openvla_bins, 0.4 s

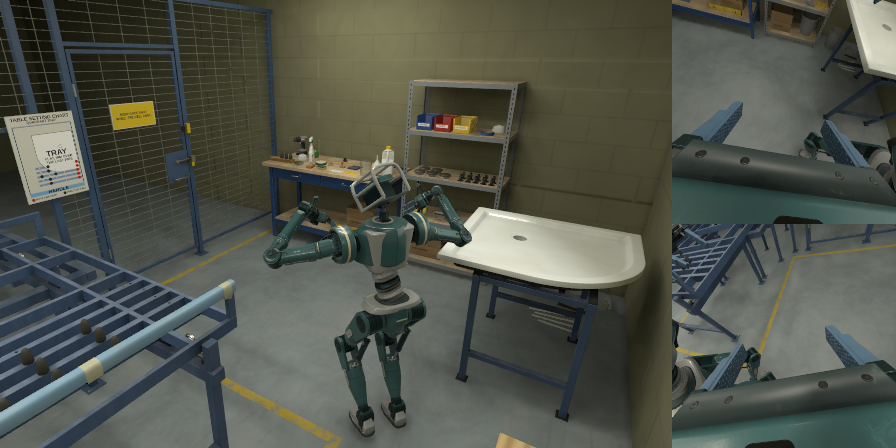R 409 -85 2431, -82 49 29, 15 -31 94, 110. L -60 -7 2242, 43 35 83, 83 21 -52, 110. Base. Camera 1141, 0 -93 -37

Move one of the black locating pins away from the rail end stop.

128 128 128 128 128 128 255 128 128 128 128 128 128 255 128 147 141
